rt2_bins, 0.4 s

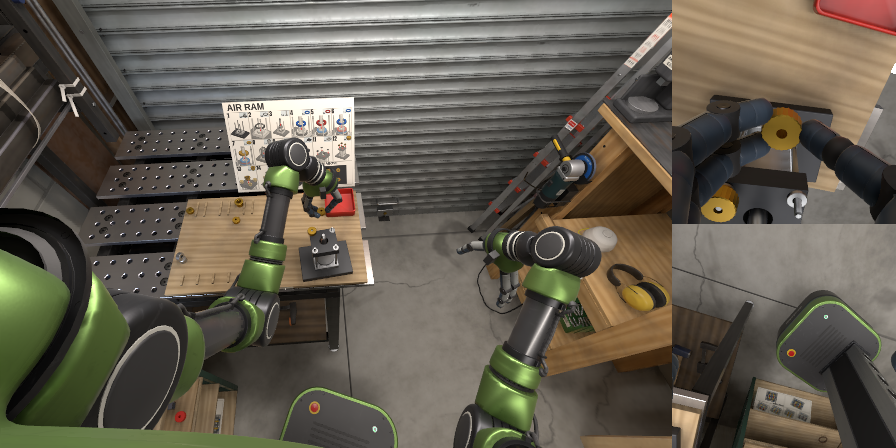R 500 -224 181, 0 0 -100, -71 -70 0, 126, tips 0 -75 146, 12 74 147, -12 74 147. L 588 211 155, 1 1 -100, 49 -87 0, 15, tips 0 17 145, 12 -15 146, -12 -15 147. Base. Camera 103 21 859, 53 16 -83, 29 -96 0

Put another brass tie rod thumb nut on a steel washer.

0 128 128 128 128 128 128 0 128 128 128 128 128 128 128 128 128 100 100 143 127 128 90 253 128 128 128 128 128 128 128 128 128 128 128 128
